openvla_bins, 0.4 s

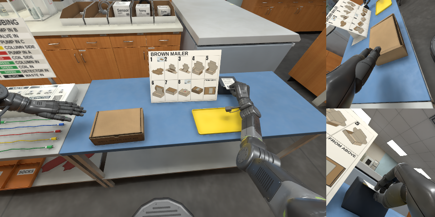R 424 -129 820, 0 -30 95, 1 -95 -30, 2, tips 15 36 125, 21 53 126, 4 53 126, -12 52 122, -28 53 109. L -456 66 588, 0 67 74, -91 31 -29, 30, tips 55 -104 75, 27 -143 96, 4 -153 102, -18 -145 98, -40 -123 85. Base. Head -3 46. Camera 1398, 0 -67 -74

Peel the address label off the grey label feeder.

128 128 128 128 128 128 0 130 136 124 127 121 126 129 129 127 128 126 128 128 126 128 128 128 128 128 128 128 80 128 128 128 128 128 128 128 128 128 128 128 128 128 128 128 128 128 128 128 128
